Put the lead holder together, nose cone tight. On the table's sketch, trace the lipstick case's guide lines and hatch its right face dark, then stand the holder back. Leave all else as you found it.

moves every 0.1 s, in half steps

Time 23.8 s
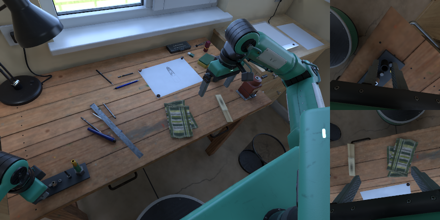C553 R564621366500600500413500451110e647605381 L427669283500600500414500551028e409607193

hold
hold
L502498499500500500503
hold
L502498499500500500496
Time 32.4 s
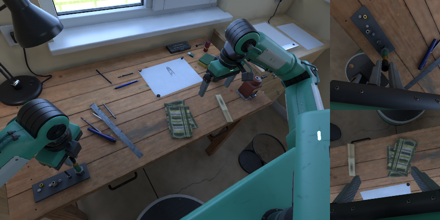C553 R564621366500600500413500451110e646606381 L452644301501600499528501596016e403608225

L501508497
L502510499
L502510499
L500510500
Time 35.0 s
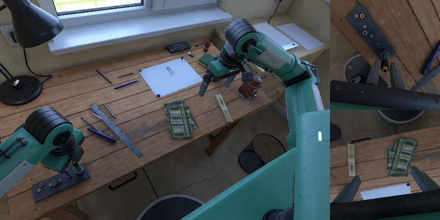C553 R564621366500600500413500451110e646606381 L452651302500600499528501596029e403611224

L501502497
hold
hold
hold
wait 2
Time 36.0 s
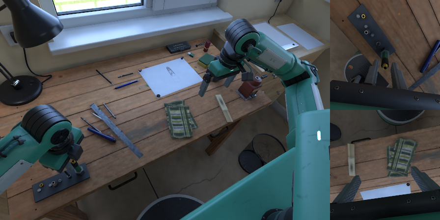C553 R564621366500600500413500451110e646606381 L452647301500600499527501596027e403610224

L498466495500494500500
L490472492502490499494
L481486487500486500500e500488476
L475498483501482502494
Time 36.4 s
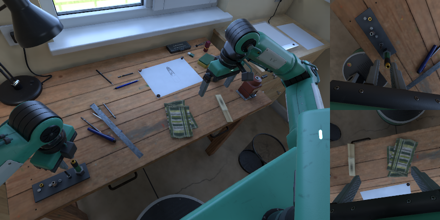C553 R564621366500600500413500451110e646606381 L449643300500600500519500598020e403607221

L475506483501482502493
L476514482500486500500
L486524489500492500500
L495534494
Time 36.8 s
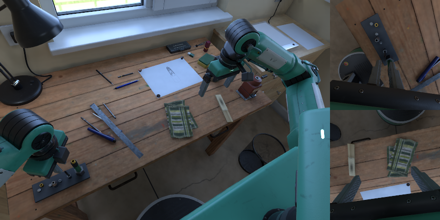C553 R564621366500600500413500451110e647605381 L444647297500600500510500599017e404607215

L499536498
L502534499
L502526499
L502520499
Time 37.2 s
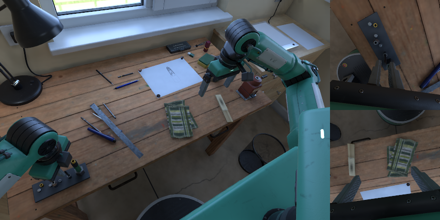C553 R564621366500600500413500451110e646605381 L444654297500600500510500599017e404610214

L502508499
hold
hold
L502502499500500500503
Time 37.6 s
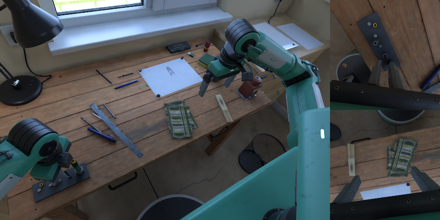C553 R564621366500600500413500451110e646605381 L444655297500600500510500599018e404610214

L502506499
L502510499500500500494
L502512499
L502514499500500500497
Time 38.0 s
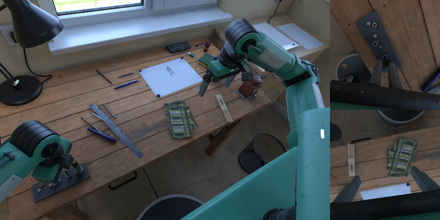C553 R564621366500600500413500451110e646605381 L445658297500600500510500599013e404611214

L500514500
L502514499
L504512498
L503510497
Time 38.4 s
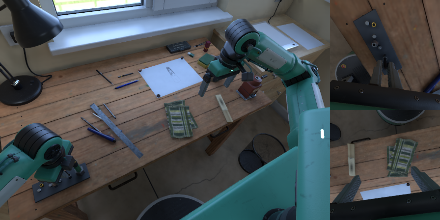C553 R564621366500600500413500451110e646605381 L445661297500600500510500599013e404612214

L501508497500500500503
hold
L500500500500500500495
hold
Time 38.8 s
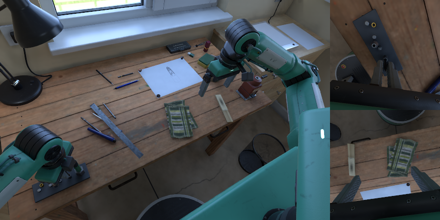C553 R564621366500600500413500451110e646605381 L445662297500600500510500599011e404612213

hold
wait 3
L502498499502500499497
hold
L501500497501500502497
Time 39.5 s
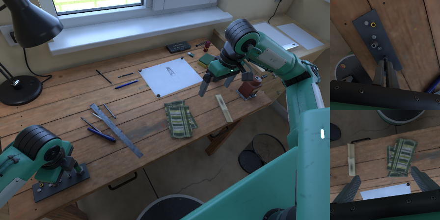C553 R564621366500600500413500451110e646605381 L445662297501600500510499599005e404612213

hold
hold
hold
L502492499
L502482499500500500506
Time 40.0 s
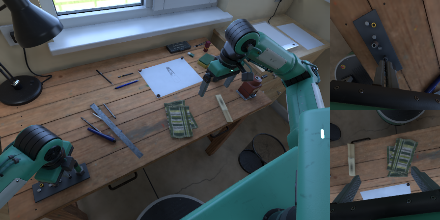C553 R564621366500600500413500451110e646605381 L445661297500600500510500599004e404612213

L503470501
L503460501
L502456499
L500456500500500500506
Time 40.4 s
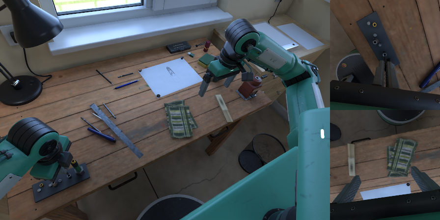C553 R564621366500600500413500451110e646605381 L445653297500600501510499599005e404610214

L500456500
L500454500
L502456499e498482510
L504458500
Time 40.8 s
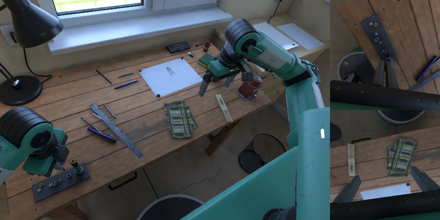C553 R564621366500600500413500451110e646605381 L445643297500600501510499599005e404607215

L508458503
L509458505
L511458506
L514460507
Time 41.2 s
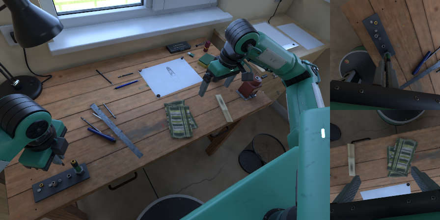C553 R564621366500600500413500451110e647605381 L447635299500600500510500599005e403605219

L522470510
L528484514
L526494514
L519500509
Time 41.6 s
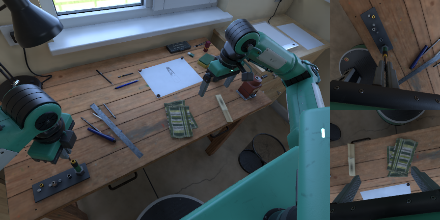C553 R564621366500600500413500451110e647605381 L452632301500600500510500599005e403604226

L511500504
hold
hold
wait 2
L501500497
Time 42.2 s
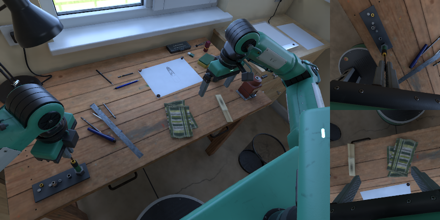C553 R564621366500600500413500451110e647605381 L452632302500600501510499599005e403604227

L501502497
L501504497
L501504497
L501504497
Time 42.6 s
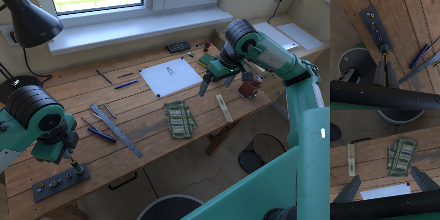C553 R564621366500600500413500451110e647605381 L452633302500600501510499599005e403604227

L499504498
L499504498
L501504497
hold
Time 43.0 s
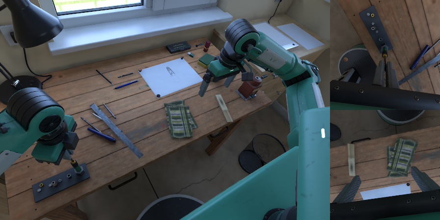C553 R564621366500600500413500451110e647605381 L452634301500600500510500599005e403604226

hold
L501498497
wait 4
L503498501
hold
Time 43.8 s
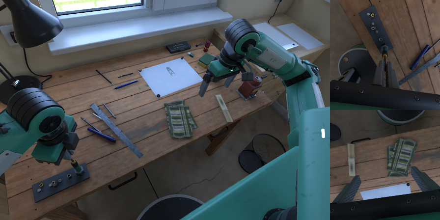C553 R564621366500600500413500451110e647605381 L452634301500600501510499599005e403605226

L502500499
L501502497
L501504497
hold
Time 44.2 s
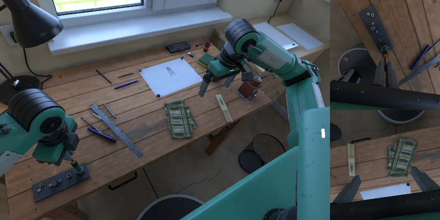C553 R564621366500600500413500451110e647605381 L452635301500600500510500599005e403605226

L500500500
L502500499
L502502499
hold
hold
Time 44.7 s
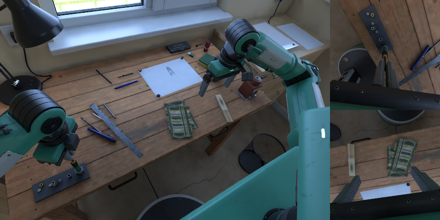C553 R564621366500600500413500451110e647605381 L452636302500600500510500599005e403605226

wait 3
L501500497500500500508
L501502497
L502506499
L502508499
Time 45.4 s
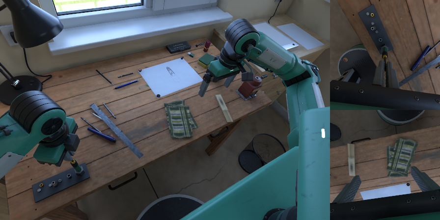C553 R564621366500600500413500451110e647605381 L452637301500600500510500599005e403605226

L502508499
L502506499
L502506499
L502508499
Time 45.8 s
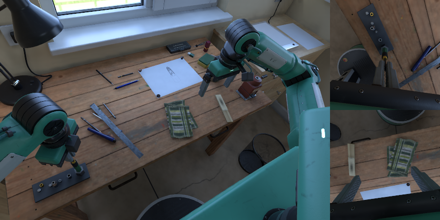C553 R564621366500600500413500451110e647605381 L452639302500600500510500599005e403606226

L501508497
L501508497
L501506497
L502504499
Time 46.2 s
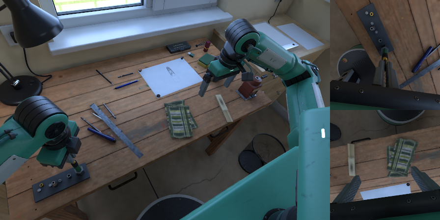C553 R564621366500600500413500451110e647605381 L452640301500600500510500599005e403607225

L502504499
hold
L501502497
L501502497
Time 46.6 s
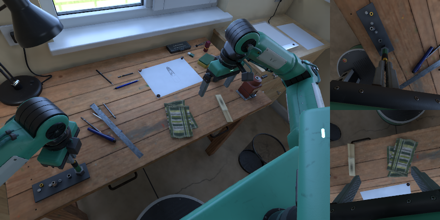C553 R564621366500600500413500451110e647605381 L452641301500600500510500599005e403607225

hold
L500502500
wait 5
L501500497
L501500497500500500515
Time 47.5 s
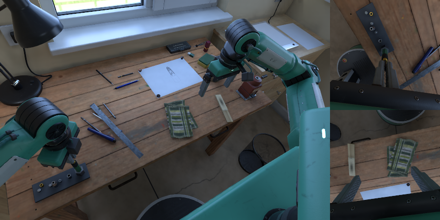C553 R564621366500600500413500451110e647605381 L452641301500600500510500599005e403607225

L502500499500500500511
hold
hold
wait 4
L501490497
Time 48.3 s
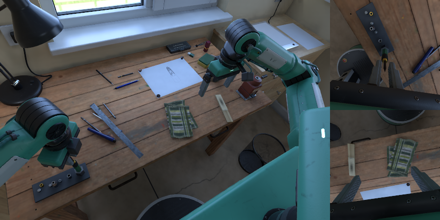C553 R564621366500600500413500451110e647605381 L452642302500600500510500599016e403607225

L503482497e499488503
L503474497
L501468497
L497466499500496500500
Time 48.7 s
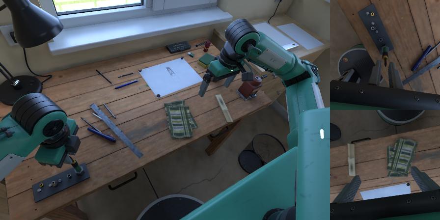C553 R564621366500600500413500451110e646605381 L452637301500600500510500599016e403605226

L494468496500488500500
L488478492500478500500
L482486490500470500500
L477492488500466500500
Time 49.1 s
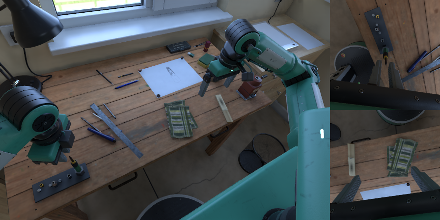C553 R564621366500600500413500451110e646605381 L450632300500600500496500600016e403603224

L476494487500466500500
L477500488500466500500
L480504489500466500500
L480512489500466500500
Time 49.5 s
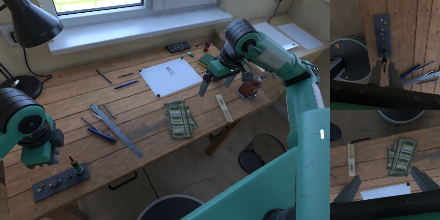C553 R564621366500600500413500451110e646605381 L444632298500600500470500595016e403603219

L480516489500466500500
L480518489500466500500
L482520489500466500500
L482520489500466500500
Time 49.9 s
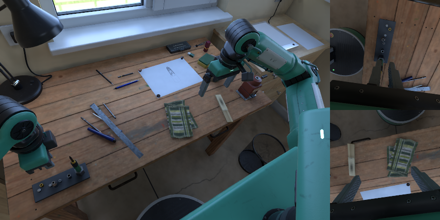C553 R564621366500600500413500451110e646605381 L440636296501600500447500585016e404604213

L482518489500466500500
L480518489500466500500
L480518489501466502500
L480518489501466502500
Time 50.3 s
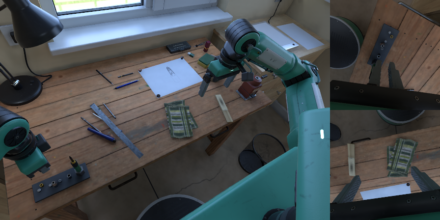C553 R564621366500600500413500451110e646605381 L435641294500600501427500569016e405605208

L482520489500466500500
L482524490500466500500
L482528490500466500500
L482530490500466500500
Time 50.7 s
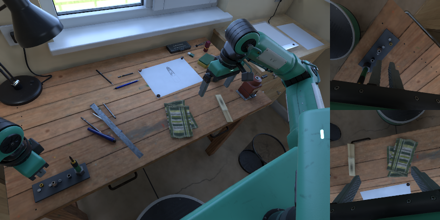C553 R564621366500600500413500451110e646605381 L431646292500600501412500548016e406606204

L482530490500466500500e503498483
L484530490500466500500
L485528491500466500500
L487532491500468500500
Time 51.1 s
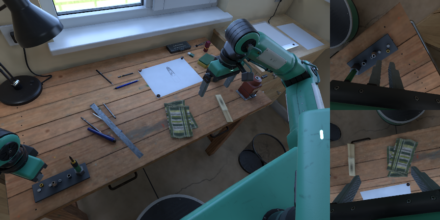C553 R564621366500600500413500451110e646606381 L427653290500600500403500524016e406606200

L487534491500472500500
L490540493500482500500
L497544497
L502542499
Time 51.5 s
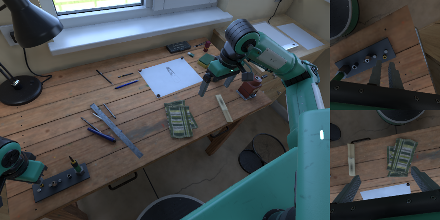C553 R564621366500600500413500451110e646606381 L425662289501600500401501510016e407607198

L502532499
L502524499
L502516499
L502508499
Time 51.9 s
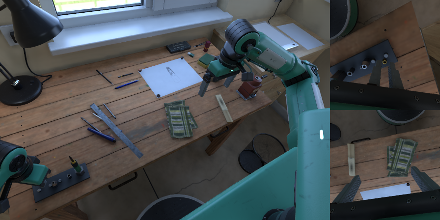C553 R564621366500600500413500451110e646606381 L425668289500600500401500510016e407609198

hold
hold
hold
L504500498
L504502498
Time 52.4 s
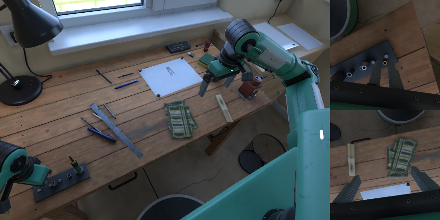C553 R564621366500600500413500451110e646606381 L425669289500600500401500510016e407609198

L504504498
L502504499
L502504499
L502504499
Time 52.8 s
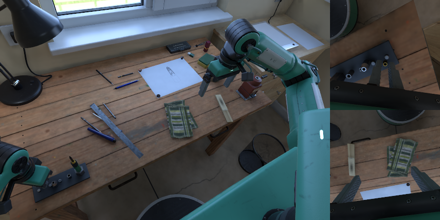C553 R564621366500600500413500451110e646606381 L425670289500600500401500510016e407609198

L502504499
L501504497
L501506497
L502506499
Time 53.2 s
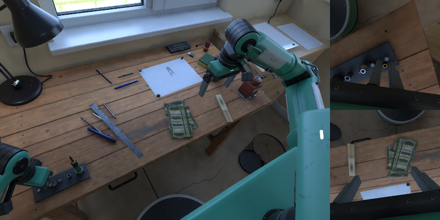C553 R564621366500600500413500451110e646606381 L425672289500600500401500510016e407609198

hold
L502500499
hold
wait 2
L500498500500500500497
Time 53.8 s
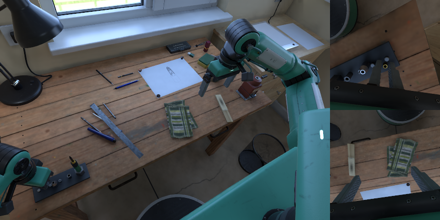C553 R564621366500600500413500451110e646606381 L425672289500600500401500510016e407610198

hold
L502498499501500502497
L502498499501500502497
L501498497500500500497
